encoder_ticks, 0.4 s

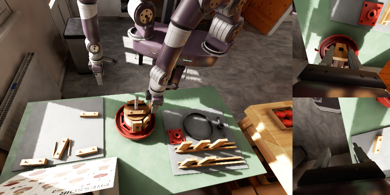R joints 54 8 76 91 2 4 16, 202 -384 132, 0 0 -100, 95 32 0, 70. L joints -40 39 26 100 1 15 -32, 338 -43 164, 0 0 -100, 94 33 0, 45. Torso joints 881. Base. Camera 744 -41 760, -60 -6 -80, -22 97 9
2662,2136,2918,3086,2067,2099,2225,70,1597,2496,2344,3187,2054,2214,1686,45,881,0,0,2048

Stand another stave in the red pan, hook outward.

2662,2136,2918,3086,2067,2099,2225,70,1595,2510,2347,3178,2055,2206,1687,35,881,0,0,2048
